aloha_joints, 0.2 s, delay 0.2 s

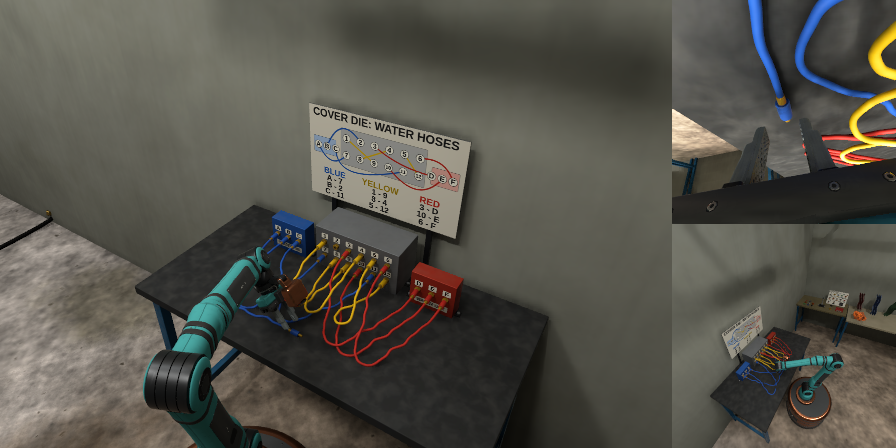R joints -5 -22 129 -32 91 120, 366 -92 53, -21 -54 -81, 93 -36 0, 36. Base. Camera -718 -495 1220, 80 19 -57, 22 -97 0
[-0.083, -0.392, 2.250, -0.553, 1.589, 2.100, 0.32, 0.000, 0.000, 0.000]

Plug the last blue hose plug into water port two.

[-0.053, -0.372, 2.300, -0.565, 1.537, 2.137, 0.32, 0.000, 0.000, 0.000]
